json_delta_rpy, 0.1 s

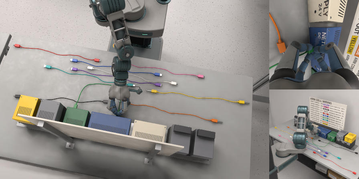R 643 31 59, 70 3 -71, 51 -73 47, 11, tips 0 -21 156, 11 0 152, 0 9 151, -20 0 156. Base. Camera 927 152 1248, -33 -5 -94, -17 98 1

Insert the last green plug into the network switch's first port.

{"arm": {"grip": 0.00, "thumb": {"thumb_x": 0.0, "thumb_y": 2.1, "thumb_z": -2.0}, "index": {"index_x": -3.1, "index_y": 0.0, "index_z": -3.1}, "middle": {"middle_x": 0.0, "middle_y": -3.2, "middle_z": -4.1}, "ring": {"ring_x": 4.1, "ring_y": 0.0, "ring_z": -4.0}}}
